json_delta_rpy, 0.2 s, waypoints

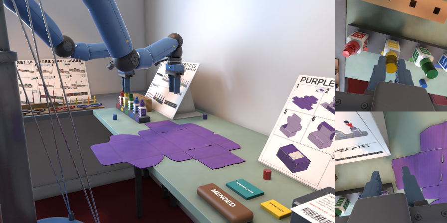R 554 -287 147, 0 0 -100, -59 -81 0, 38. L 599 24 119, 0 0 -100, -53 -85 0, 20. Base. Camera -612 -866 366, 86 45 -24, 47 -89 -1

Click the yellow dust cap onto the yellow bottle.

{"right": {"position": {"x": 0.2, "y": 0.0, "z": -0.2}}, "left": {"position": {"x": 0.2, "y": 0.0, "z": -5.9}, "rotation": {"roll": -0.1, "pitch": 0.0, "yaw": 0.0}, "grip": 0.00}, "base": {"forward": -0.1, "left": 0.0, "turn_left": 0.0}}
